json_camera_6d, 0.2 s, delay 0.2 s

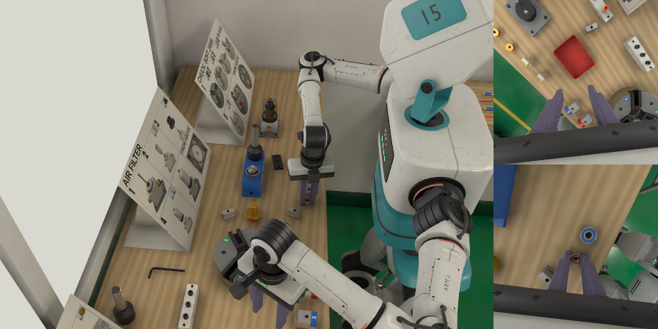R 186 110 1443, 1 71 70, 99 -9 7, 20. L 47 315 987, 1 71 70, -78 -43 45, 50. Base. Camera 1105, -1 -71 -70
{"right": {"position": [0.186, 0.110, 1.443], "rotation": [-0.113, -0.696, 0.709, 0.994, -0.086, 0.074], "gripper": 0.020}, "left": {"position": [0.047, 0.315, 0.987], "rotation": [-0.624, 0.554, -0.551, -0.781, -0.434, 0.449], "gripper": 0.050}, "base": [0.000, 0.000, 0.000]}

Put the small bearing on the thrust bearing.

{"right": {"position": [0.186, 0.105, 1.438], "rotation": [-0.112, -0.696, 0.709, 0.994, -0.086, 0.073], "gripper": 0.000}, "left": {"position": [0.047, 0.315, 0.987], "rotation": [-0.624, 0.554, -0.551, -0.781, -0.434, 0.449], "gripper": 0.050}, "base": [0.000, 0.000, 0.000]}
